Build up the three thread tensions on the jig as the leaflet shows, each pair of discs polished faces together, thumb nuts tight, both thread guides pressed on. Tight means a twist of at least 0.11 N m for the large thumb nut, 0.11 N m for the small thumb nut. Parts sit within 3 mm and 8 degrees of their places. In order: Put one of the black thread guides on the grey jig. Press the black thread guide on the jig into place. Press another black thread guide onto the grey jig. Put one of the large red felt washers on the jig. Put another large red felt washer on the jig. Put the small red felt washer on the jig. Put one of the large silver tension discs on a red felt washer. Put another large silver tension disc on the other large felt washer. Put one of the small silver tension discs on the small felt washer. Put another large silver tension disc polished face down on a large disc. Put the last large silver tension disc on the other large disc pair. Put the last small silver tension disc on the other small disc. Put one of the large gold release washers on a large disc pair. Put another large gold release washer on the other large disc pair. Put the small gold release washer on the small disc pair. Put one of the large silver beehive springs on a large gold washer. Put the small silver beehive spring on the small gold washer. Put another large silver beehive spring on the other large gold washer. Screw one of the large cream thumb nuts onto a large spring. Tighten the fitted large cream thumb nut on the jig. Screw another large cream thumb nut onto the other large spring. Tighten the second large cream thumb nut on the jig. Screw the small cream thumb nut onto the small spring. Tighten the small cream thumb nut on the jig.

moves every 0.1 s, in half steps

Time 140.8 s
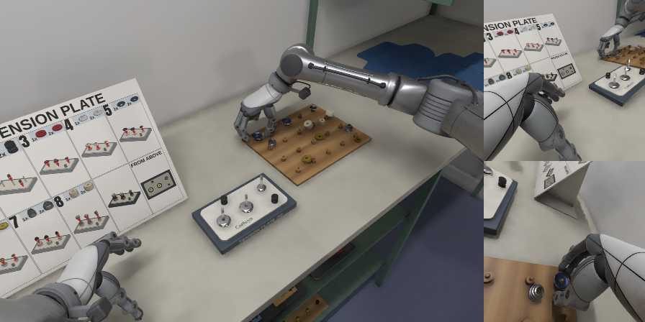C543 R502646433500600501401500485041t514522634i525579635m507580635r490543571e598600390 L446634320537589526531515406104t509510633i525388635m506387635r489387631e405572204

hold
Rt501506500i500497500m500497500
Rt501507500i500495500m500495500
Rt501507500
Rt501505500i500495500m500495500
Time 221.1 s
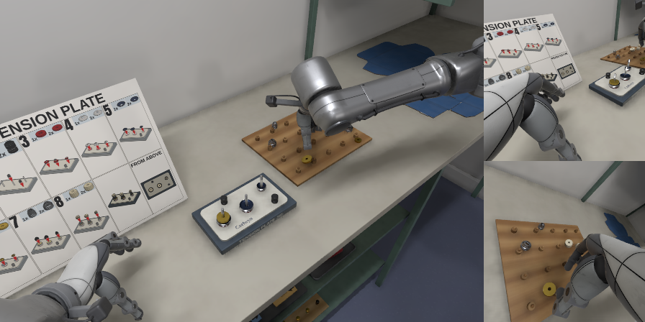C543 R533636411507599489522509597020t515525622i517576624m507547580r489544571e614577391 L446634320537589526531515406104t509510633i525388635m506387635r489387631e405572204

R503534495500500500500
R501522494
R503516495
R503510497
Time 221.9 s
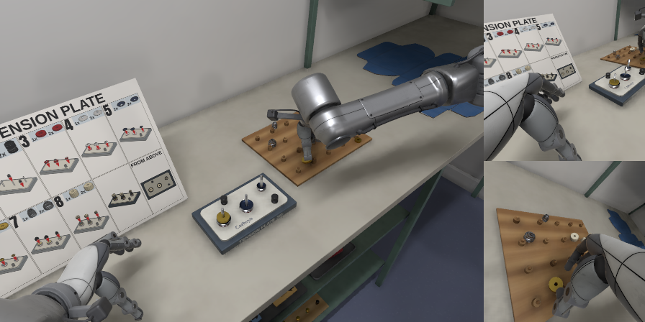C543 R534643410507599489522509597020t515525622i517576624m507547580r489544571e615582390 L446634320537589526531515406104t509510633i525388635m506387635r489387631e405572204

hold
R500498498
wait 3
R501502496504500499500
R501506494506498499500
R500512492511496498500
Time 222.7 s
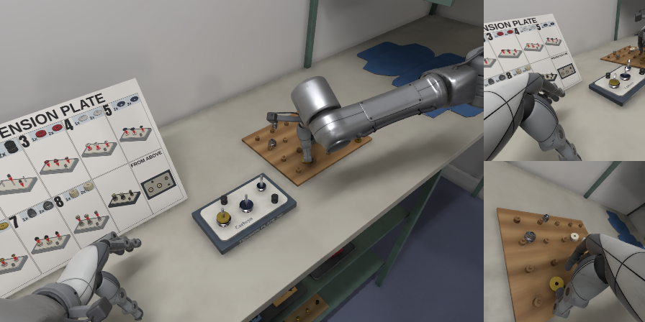C543 R534643409507599492522507597020t515525622i517576624m507547580r489544571e615583390 L446634320537589526531515406104t509510633i525388635m506387635r489387631e405572204

R500514492513496497500
R500516492511496498500e489510502
R501516494
R502516499
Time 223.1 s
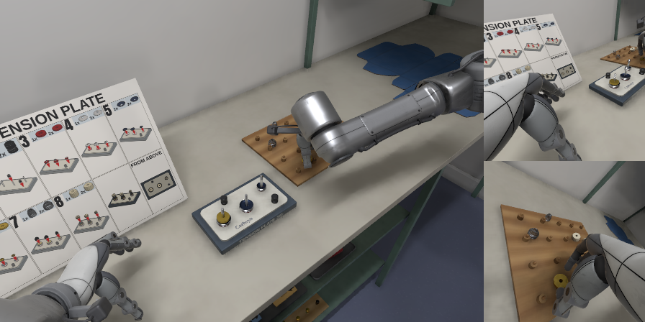C543 R534647408508600499520500598020t515525622i517576624m507547580r489544571e614584390 L445634320537589526531515406104t509510633i525388635m506387635r489387631e405572204

R504514499
R502510500
R502506500
hold
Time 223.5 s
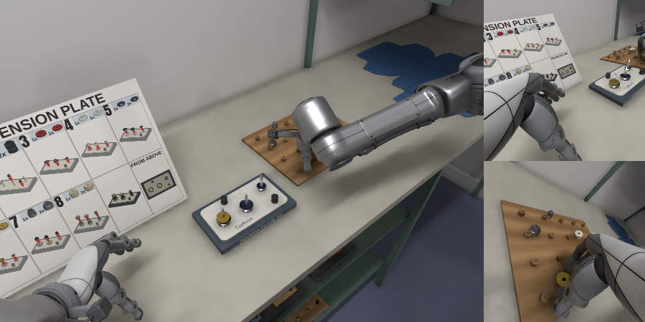C543 R534649409508600498520500598020t515525622i517576624m507547580r489544571e614586390 L446634320537589526531515406104t509510633i525388635m506387635r489387631e405572204

hold
hold
R501498496
R499498496t500502500i500498500
R499498496t501505500i501495500
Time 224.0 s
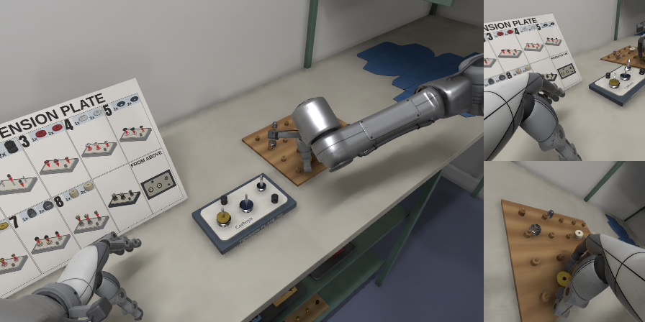C543 R534650408508600498520500598020t516525622i517576624m507547580r489544571e614586390 L446634320537589526531515406104t509510633i525388635m506387635r489387631e405572204

hold
Rt501505500i501495500
Rt501504500i501495500
Rt501504500i500495500
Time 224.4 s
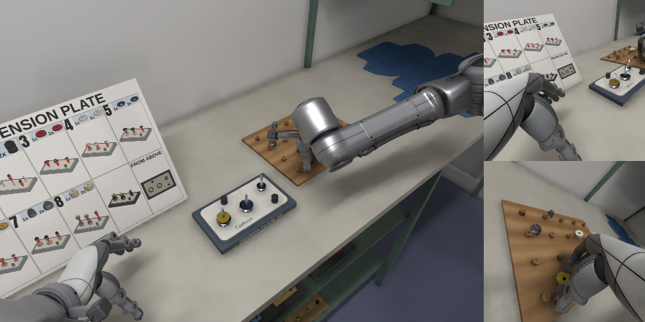C543 R534649408508600498520500598011t516531622i518570624m507547580r489544571e614586390 L446634320537589526531515406104t509510633i525388635m506387635r489387631e405572204

Rt500501500i500498499
Rt500505499i500495498m500500498r500500498
Rt500508497i501492496m500500496r500500497
Rt501510497i502491496r500500497
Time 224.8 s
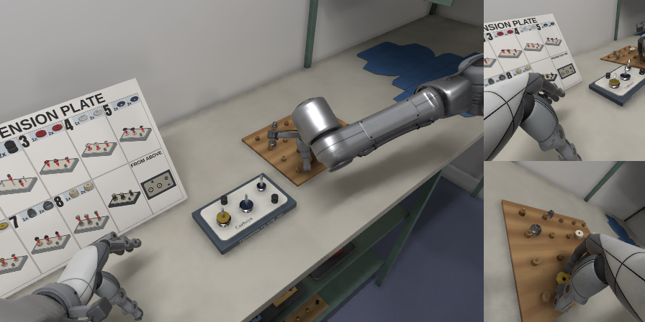C543 R534649408508600498520500598010t517531622i518569623m507547578r489544570e614586390 L446634320537589526531515406104t509510633i525388635m506387635r489387631e405572204

Rt501510497i502490496m500500496r500500497
Rt500510497m500500497r500500497
Rt501510497i501493498m500500497r500500497
Rt501510497m500500497r500500497
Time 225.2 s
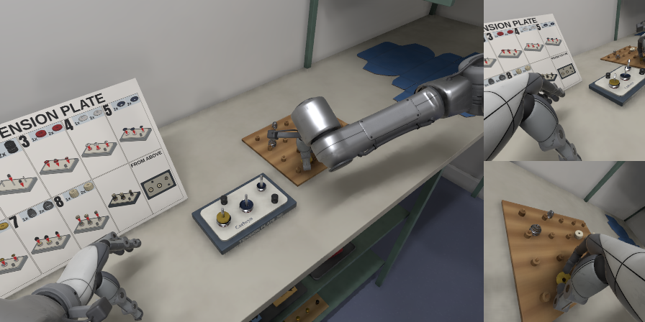C543 R534649408508600499520500598009t517532622i519567622m507547574r489544565e614586390 L445634320537589526531515406104t509510633i525388635m506387635r489387631e405572204

hold
Rt501510497m500500497r500501497
hold
Rt500508498i500495499m500500498
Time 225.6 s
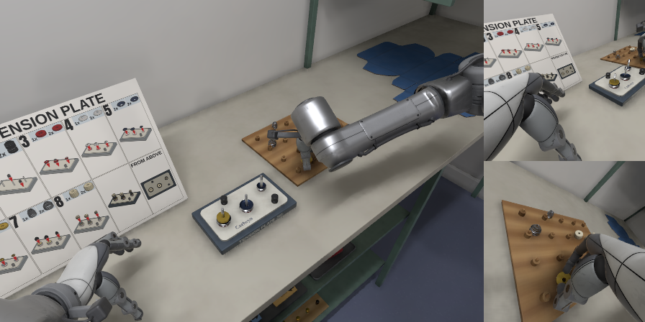C543 R534649408508600498520500598009t517532622i519567622m507547570r489545562e614586390 L445634320537589526531515406104t509510633i525388635m506387635r489387631e405572204

Rt500503500i500498500m500500501r500499501
Rt500499500i500501500r500499502
R502502499500500498500m500500502
Rt500499500i500501500
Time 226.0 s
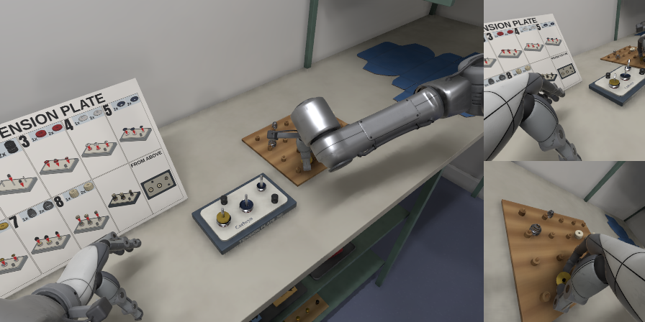C543 R534650408509600499520500598010t516531622i519568622m507547572r489544564e613586390 L446634320537589526531515406104t509510633i525388635m506387635r489387631e405572204

Rt500499500i500501500
Rt500496500i500503500
Rt499493500i499507500m500500502r500500502
Rt499493500i499507501m500500505r500500504
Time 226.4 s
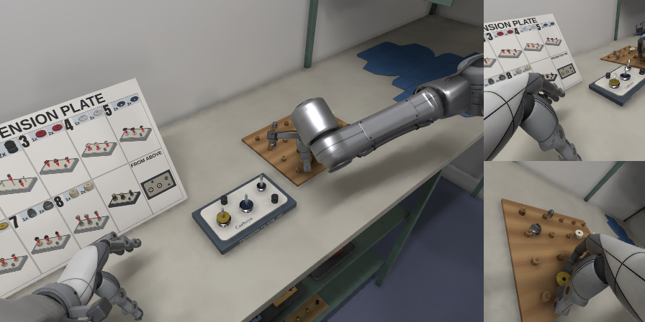C543 R534650408509600499520500598018t516526622i518573623m507547573r489544565e613586390 L446634320537589526531515406104t509510633i525388635m506387635r489387631e405572204

Rt500497500i499505501m500500506r500500505
R500496498m500500505r500500505
R500492498m500500503
R500490498
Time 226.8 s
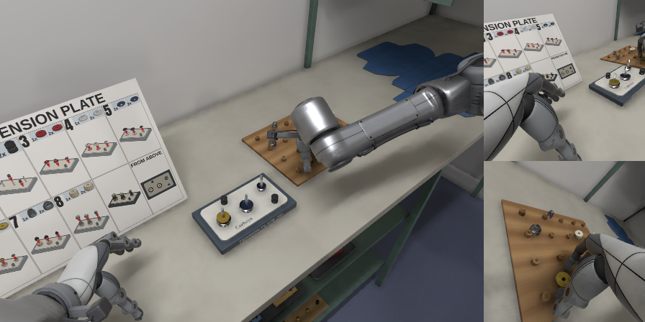C543 R534649408509600499520500598021t515524622i518576623m507547579r489544571e613586390 L446634320537589526531515406104t509510633i525388635m506387635r489387631e405572204

R500492498m500500501r500500501
hold
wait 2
R500496498
Rt500501500i500499500
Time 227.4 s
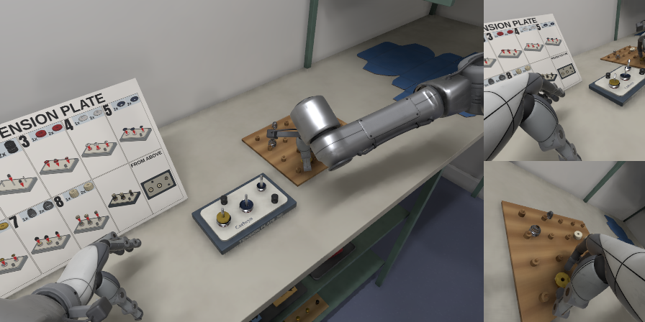C543 R534648408509600499520500598021t515525622i518576623m507547580r489544571e613586390 L446634320537589526531515406104t509510633i525388635m506387635r489387631e405572204

Rt501505500i500495500
R500498498
Rt501505500i501495500
Rt501504500i501495500
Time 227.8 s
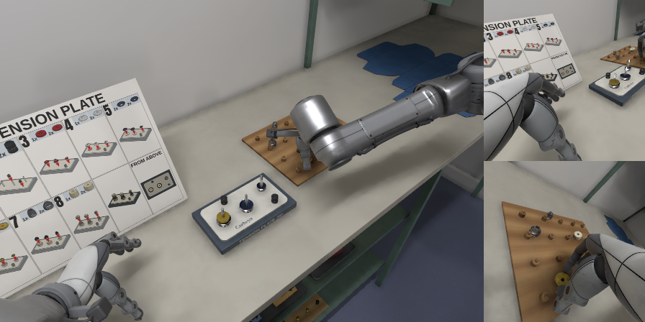C543 R533648408509600499520500598014t516529622i518572623m507547580r489544571e613586390 L446634320537589526531515406104t509510633i525388635m506387635r489387631e405572204

Rt501504500
Rt501504500i500495500
Rt501504500i500495500
Rt500501500i500499500
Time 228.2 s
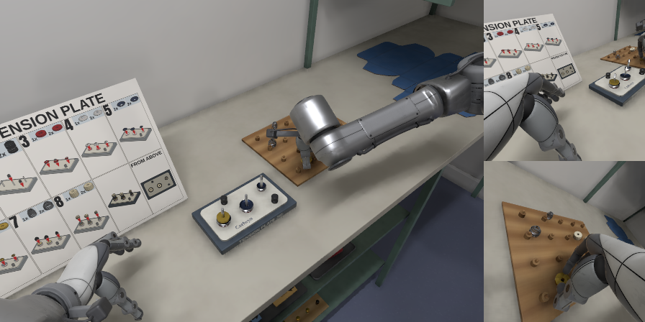C543 R533648408509600499520500598009t517532622i518568624m507547580r489544571e613586390 L446634320537589526531515406104t509510633i525388635m506387635r489387631e405572204

Rt500504499i501496498m500500499r500500498
Rt500505498i501495497m500500496r500500497
Rt501506498i501494497r500500497
Ri501494498m500500496r500500497
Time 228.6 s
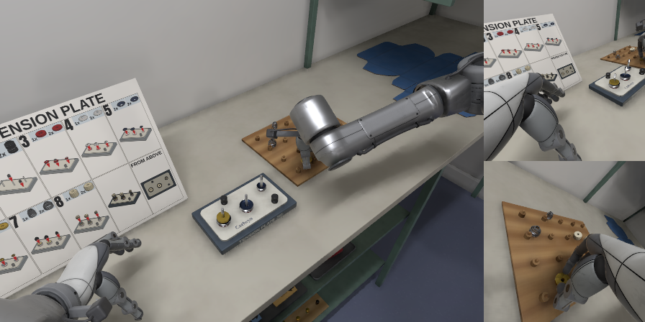C543 R533648408509600499520500598009t517532622i518568624m507547576r489544569e613586390 L446634320537589526531515406104t509510633i525388635m506387635r489387631e405572204

Rm500500497r500500497
Rm500500497r500500497
Rt500506499m500500497r500500497
hold
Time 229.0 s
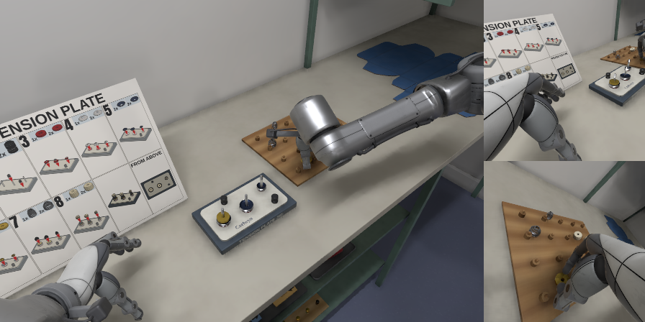C543 R533648408509600499520500598008t517533622i519568624m507547573r489544565e613586390 L446634320537589526531515406104t509510633i525388635m506387635r489387631e405572204

Rt500506499m500501497r500501498
hold
hold
R502496499r500501499
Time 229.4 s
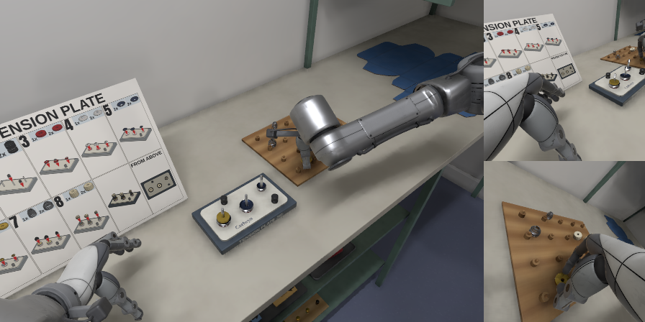C543 R533648408509600499520500598009t517533623i519568624m507548570r489545563e613586390 L446634320537589526531515406104t509510633i525388635m506387635r489387631e405572204

R502492499
R500488498
R500484498
R498482500
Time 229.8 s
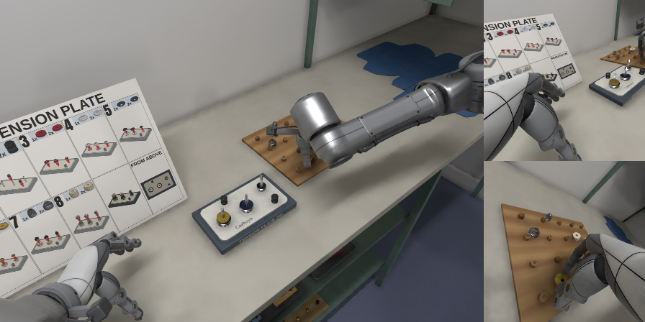C543 R534646408509600499520500598009t517533623i519568624m507548570r489545562e613585390 L446634320537589526531515406104t509510633i525388635m506387635r489387631e405572204

R498482500
hold
hold
hold
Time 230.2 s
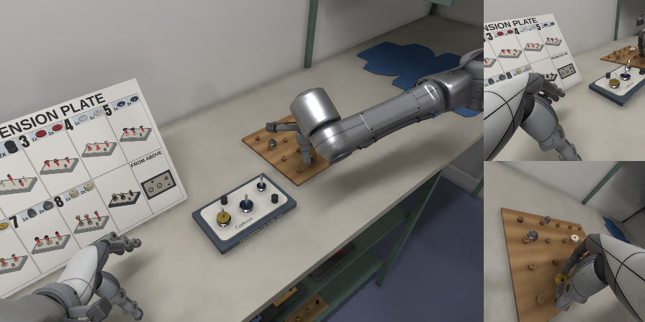C543 R533644408509600499520500598009t517533623i519568624m507548570r489545562e613584391 L446634320537589526531515406104t509510633i525388635m506387635r489387631e405572204

R502486499
R502472499
R502454499
R502444499
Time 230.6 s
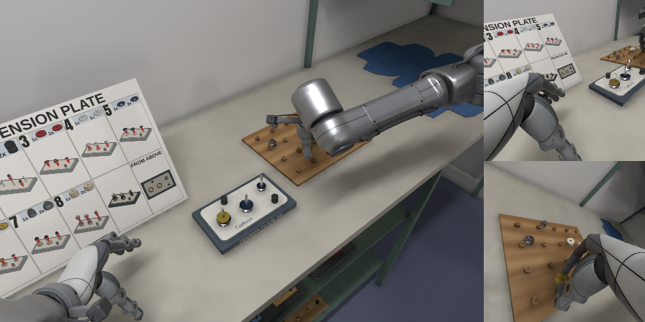C543 R533638408509600499520499598009t517533623i519567624m507548570r489545562e613581391 L446634320537589526531515406104t509510633i525388635m506387635r489387631e405572204

R499438496
R496442489500498500500e491468504
R488454483499492504500
R485468478497484505500
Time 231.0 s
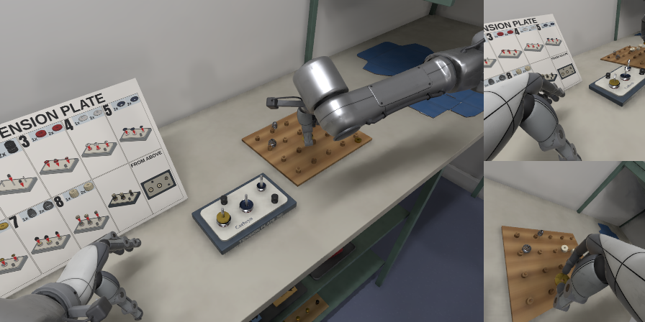C543 R532627406507600499516500599009t517533623i519567624m507548570r489545562e613575391 L445634320537589526531515406104t509510633i525388635m506387635r489387631e405572204

R481482475496476507500
R479490475496470507500
R476498472494468509500
R472500471493468511500
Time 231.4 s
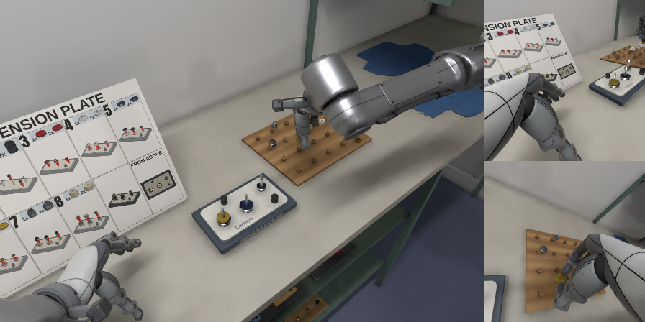C543 R527626401503600497498503600009t517533623i519567624m507548570r489545562e616574390 L446634320537589526531515406104t509510633i525388635m506387635r489387631e405572204

R470498468495468511500
R469496466495468511500
R469498466494470509500
R467500467494470509500
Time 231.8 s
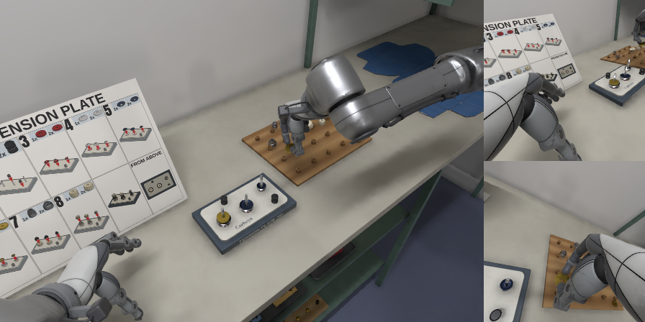C543 R519626394498600493472507596009t517533623i519567624m507548570r489545562e617575390 L446634320537589526531515406104t509510633i525388635m506387635r489387631e405572204

R467500465495468511500
R469498464495468511500
R471498464493468511500
R470498468493470511500e504500499
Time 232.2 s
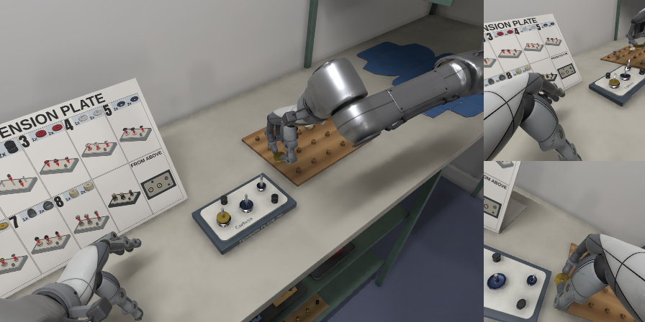C543 R512626387493599488451507587009t517533623i519567624m507548570r489545562e617576390 L446634320537589526531515406104t509510633i525388635m506387635r489387631e405572204

R470498468493470511500
R472496469495468511500
R471498466495468511500
R469496466493470511500
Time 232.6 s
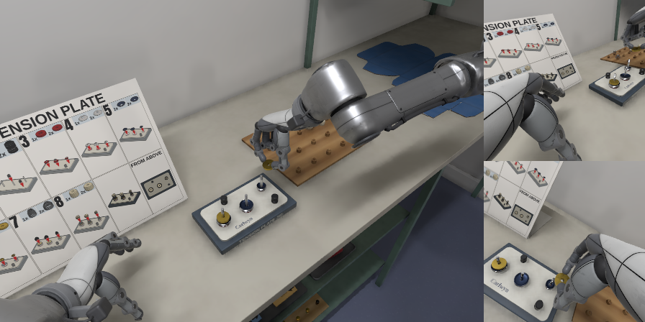C543 R506626380490598483432506573009t517533623i519567624m507548570r489545562e618577390 L446634320537589526531515406104t509510633i525388635m506387635r489387631e405571204

R467496465493470511500
R469494468493468511500
R470496468495468511500
R472496471495468511500
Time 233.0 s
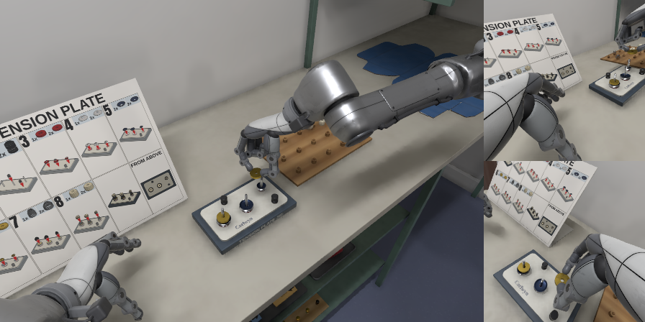C543 R499625373487596476417503556009t517533623i519567624m507548570r489545562e615578390 L445634320537589526531515406104t509510633i525388635m506387635r489387631e405571204

R479498476494470509500
R484500480494472509500
R485506478496480507500
R485510478499490504500
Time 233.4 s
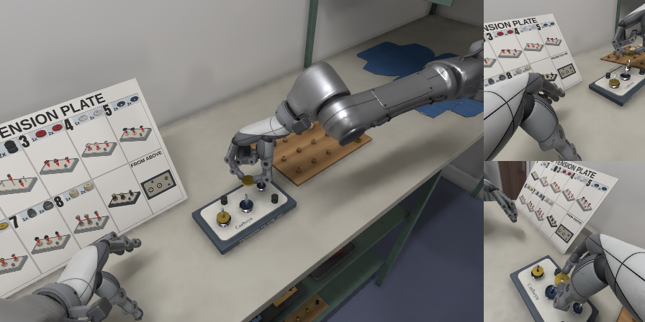C543 R495626369487595471409500541009t517533623i519567624m507548570r489545562e614580391 L446634320537589526531515406104t509510633i525388635m506387635r489387631e405571204

R490516483500496502500
R496518493
R500518498
R502514499
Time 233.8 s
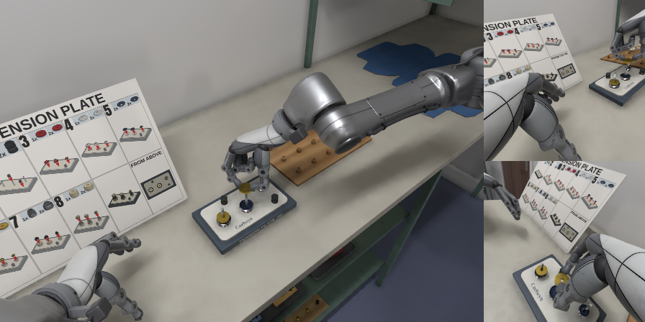C543 R494630367487595471408500540009t517533623i519567624m507548570r489545562e612583391 L445634320537589526531515406104t509510633i525388635m506387635r489387631e405571204

R502512499
R502510499
R502510499
R502508499
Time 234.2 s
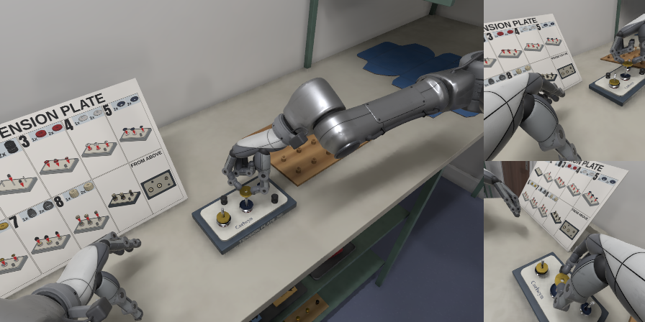C543 R494632367487595471408500540009t517533623i519567624m507548570r489545562e612585390 L445634320537589526531515406104t509510633i525388635m506387635r489387631e405571204

hold
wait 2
R500500498
R500502498
R500504498
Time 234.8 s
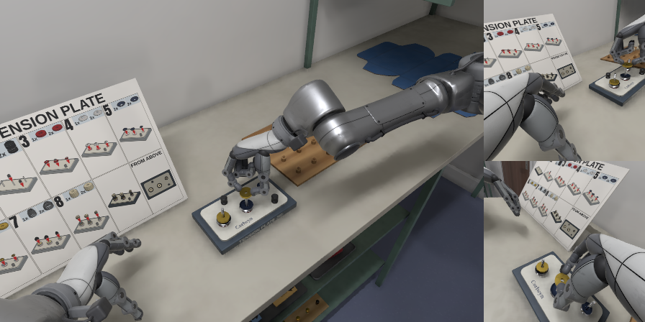C543 R494633367487595471408500540009t517533623i519567624m507548570r489545562e612586390 L445634320537589526531515406104t509510633i525388635m506387635r489387631e405571204

R500504500
R500506498
R502508499
R502506499
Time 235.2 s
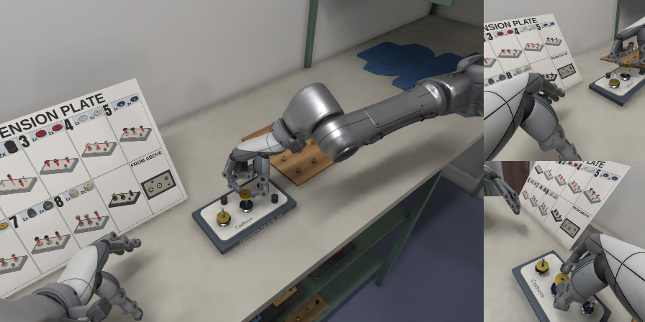C543 R494634367487595471408500540009t517533623i519567624m507548570r489545562e612587390 L445634320537589526531515406104t509510633i525388635m506387635r489387631e405571204

R502504499
R500502498
R500502498
hold
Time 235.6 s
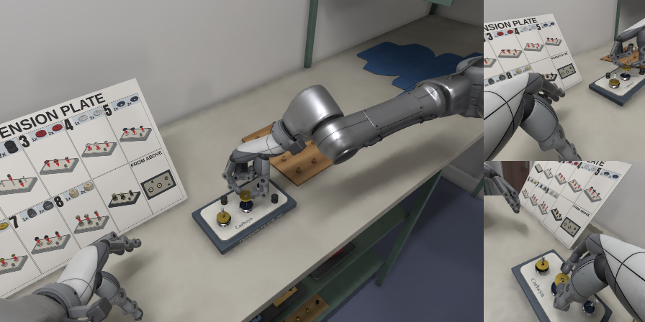C543 R493635367487595471408500540009t517533623i519567624m507548570r489545562e612588390 L445634320537589526531515406104t509510633i525388635m506387635r489387631e405571204

hold
Rt501506497i500495498
hold
hold
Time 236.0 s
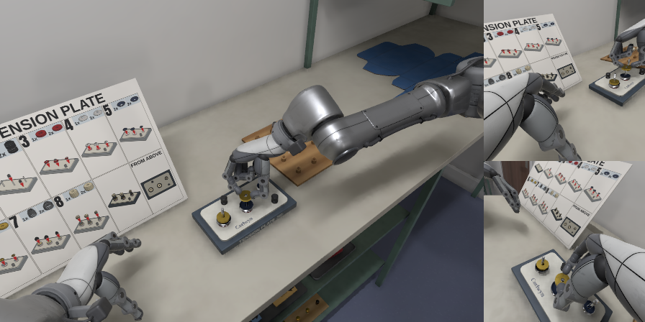C543 R493635367487595471408500540009t517533622i518568624m507548570r489545562e612588390 L445634320537589526531515406104t509510633i525388635m506387635r489387631e405571204

R500502498
R502506499
R502512499
R503514497
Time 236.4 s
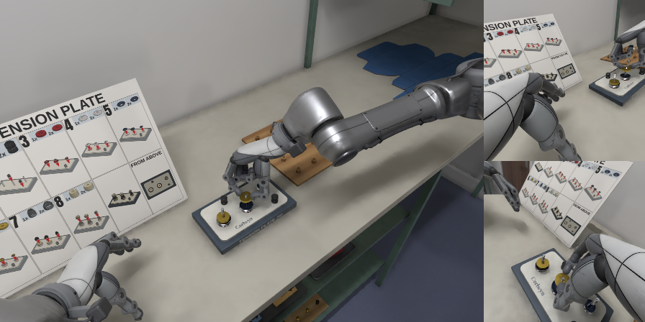C543 R494637367487595471408500540009t517533622i518568624m507548570r489545562e612589390 L445634320537589526531515406104t509510633i525388635m506387635r489387631e405571204

R502514499
R502512500
R502508500
R500504498
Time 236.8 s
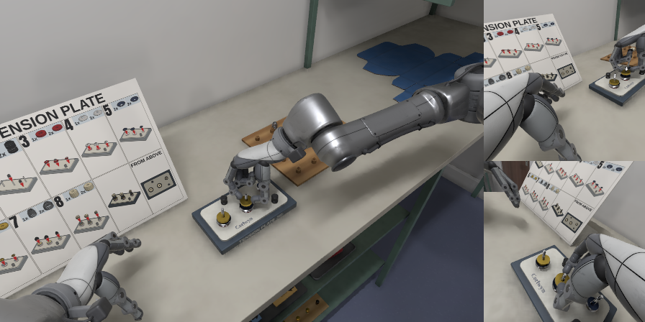C543 R494640367487595471408500540009t517533622i518568624m507548570r489545562e612591389 L445634320537589526531515406104t509510633i525388635m506387635r489387631e405571204

hold
hold
hold
Rt500503500i500497499
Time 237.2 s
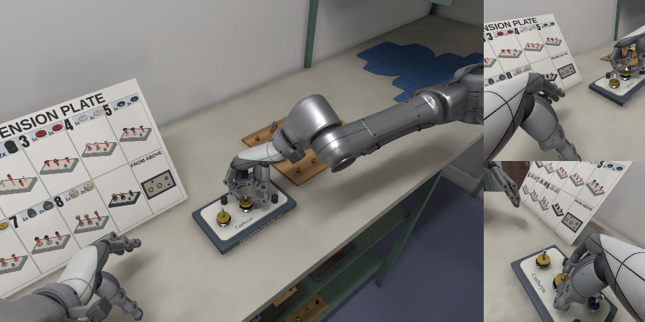C543 R494640367487595471408500540009t517533622i518568624m507548570r489545562e612591389 L445634320537589526531515406104t509510633i525388635m506387635r489387631e405571204

Rt500499500i500499500
Ri500501500
hold
Rt500498500i500503500m500500501
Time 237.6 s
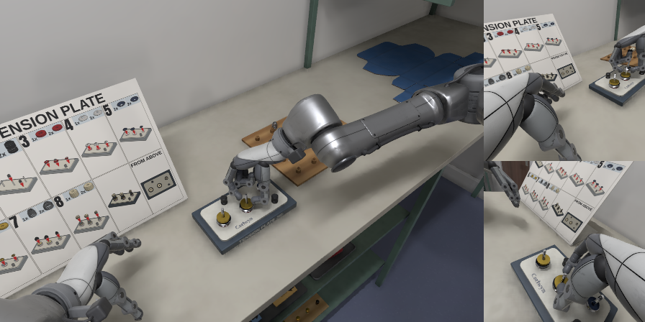C543 R494640367487595471408500540010t517532622i518568624m507548570r489545562e612591389 L445634320537589526531515406104t509510633i525388635m506387635r489387631e405571204

Rt499495500i499506499m500499505r500499504
Rt499492500i499508499m500500507r500499506
Rt499494500m500500507r500498507
Rm499500505r500499505
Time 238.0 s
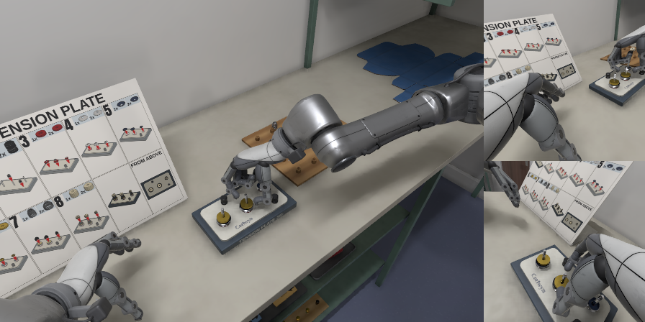C543 R494640367487595471408500540019t516526622i517575623m507547575r489544567e612591389 L445634320537589526531515406104t509510633i525388635m506387635r489387631e405571204

hold
Rm500500502
Rr500500501
Rm500500501
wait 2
R502480499
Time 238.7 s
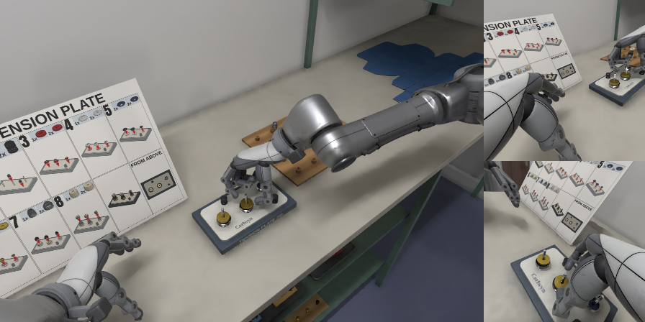C543 R494640367487595471408500540021t515524622i517577623m507547580r489543571e612591389 L445634320537589526531515406104t509510633i525388635m506387635r489387631e405571204

R504460499
R504440501
R507432504
R523436516502498499500
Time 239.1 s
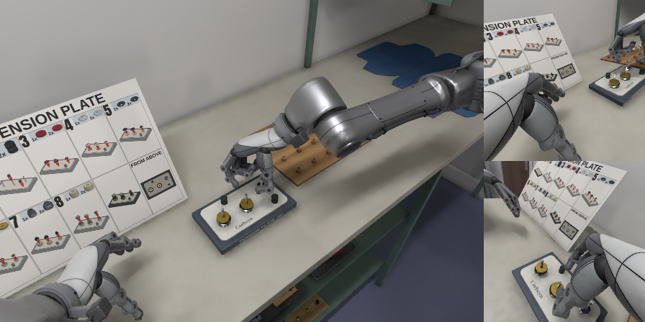C543 R494630368487595471408499540021t515524622i517577623m506547580r489543571e613584390 L445634320537589526531515406104t509510633i525388635m506387635r489387631e405571204

R543452529504494499500t500501500i500499500
R558472541507494497500t501504500i501496500
R567490547507494497500t500503500i500497499m500500499r500500499
R568498551507494497500t500501500i500499500m501500500r499500500
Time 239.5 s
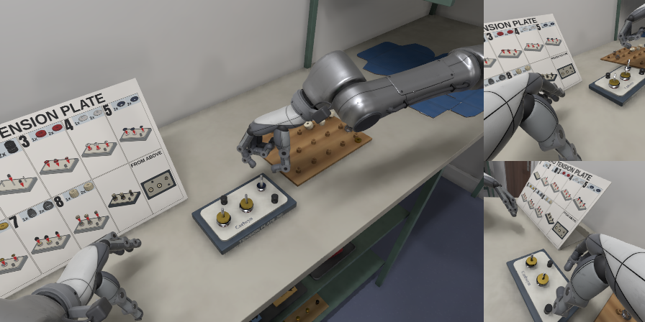C543 R505623376489596475407499536017t516527622i518574623m506547580r489543571e624572388 L446634320538589526531515406104t509510633i525388635m506387635r489387631e405571204

R568500553509492498500m500500501r500500501
R564500552509492498500t500502500i500497500m500500499r500500499
R560500549507494497500t500501500i500499500m499500500r501500500
R563498548507494496500i500499500
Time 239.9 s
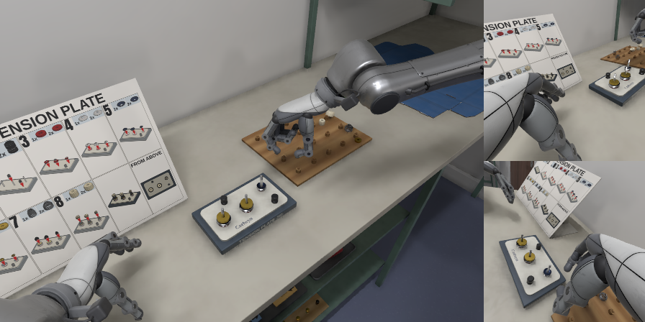C543 R518624387491597479405498531016t516528622i518573623m507547579r489543571e635563382 L446634320537589526531515406104t509510633i525388635m506387635r489387631e405571204

R569496547509494496500t500504499i500496499m500500498r500500498
R569496547509494498500t500501500i500499500m500500501r499500500
R569498549509494498500t500503499i500497499m500500499r500500499
R565496548507492497500t500499501i500502501m500500502r500500502
